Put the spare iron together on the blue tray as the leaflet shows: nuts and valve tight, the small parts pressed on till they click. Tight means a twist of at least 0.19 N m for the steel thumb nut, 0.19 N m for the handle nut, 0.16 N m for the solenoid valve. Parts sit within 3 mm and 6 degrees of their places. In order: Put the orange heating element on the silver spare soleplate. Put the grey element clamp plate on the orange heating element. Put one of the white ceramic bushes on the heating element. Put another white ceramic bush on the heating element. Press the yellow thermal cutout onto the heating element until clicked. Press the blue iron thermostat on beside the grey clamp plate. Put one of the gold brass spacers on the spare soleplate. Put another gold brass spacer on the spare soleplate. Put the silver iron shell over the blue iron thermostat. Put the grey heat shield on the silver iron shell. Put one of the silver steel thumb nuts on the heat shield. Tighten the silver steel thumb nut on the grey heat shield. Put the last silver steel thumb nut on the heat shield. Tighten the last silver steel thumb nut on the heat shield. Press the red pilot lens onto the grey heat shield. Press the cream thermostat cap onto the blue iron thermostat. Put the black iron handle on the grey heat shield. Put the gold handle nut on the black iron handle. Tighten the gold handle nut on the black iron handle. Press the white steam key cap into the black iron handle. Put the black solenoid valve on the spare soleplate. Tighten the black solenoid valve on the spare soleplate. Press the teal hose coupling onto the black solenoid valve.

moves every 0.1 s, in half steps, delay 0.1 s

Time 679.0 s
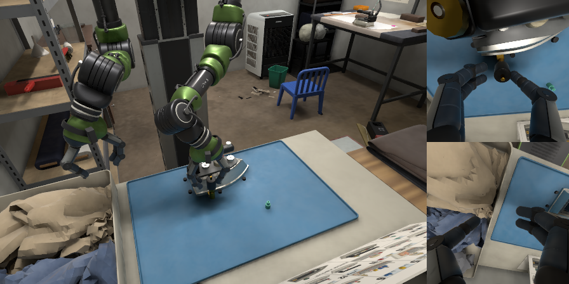C536 R423606366501600499574500567058t500462636i512537637m488537637e417565461 L490634379500600499599500512038t500529646i512474646m488474646e505555453

L493498485t500494498
L491498489
L487498491t500494499
L484498495
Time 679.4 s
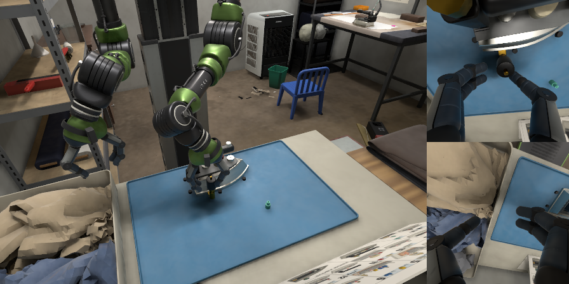C536 R423606366501600499574500567058t500462636i512537637m488537637e417565461 L489634376500600499599500512036t500527645i512474646m488474646e503553450

L484498497
L484498497
L484498499
L484498503t500496499
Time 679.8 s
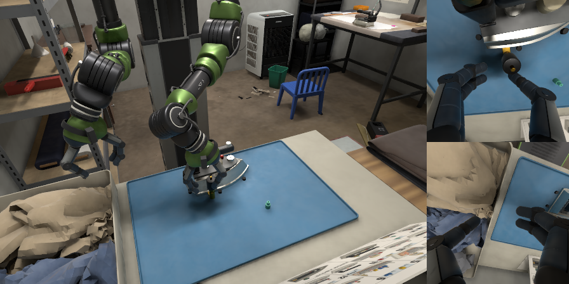C536 R423606366501600499574500567058t500462636i512537637m488537637e417565462 L487634375500600499599500511035t500526645i512474646m488474646e502552448

L485500507
L487500507t500499499
L487500507t500500499
L487498507t500501500
